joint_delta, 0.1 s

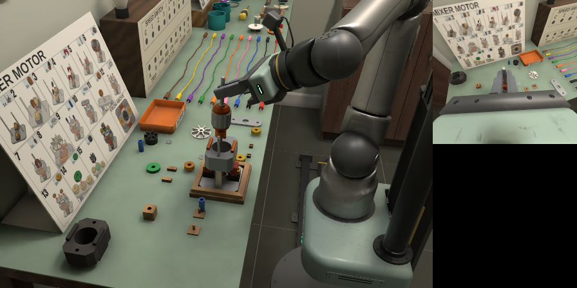R joints -65 -20 1 118 -61 77 92, 339 198 228, 85 -22 -49, -25 -97 0, 8. Torso joints 250. Camera 210 873 597, 17 -80 -58, -98 -20 0

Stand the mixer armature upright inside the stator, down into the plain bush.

R501503498495512502497493
